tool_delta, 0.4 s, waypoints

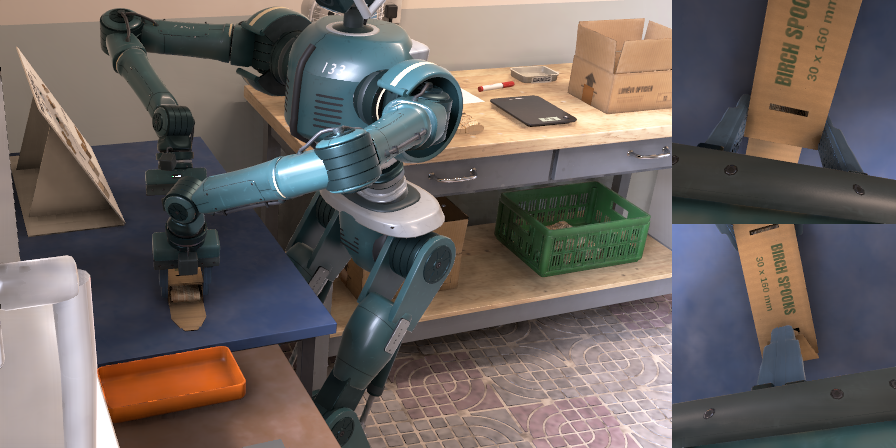R -247 818 1572, 10 91 -41, -97 0 -24, 0. L -218 863 1449, -6 96 27, 97 0 24, 61. Base. Camera 888, 3 44 90, 100 -6 0

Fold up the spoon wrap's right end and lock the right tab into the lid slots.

R502500506 L500500500500500500492 B499500500
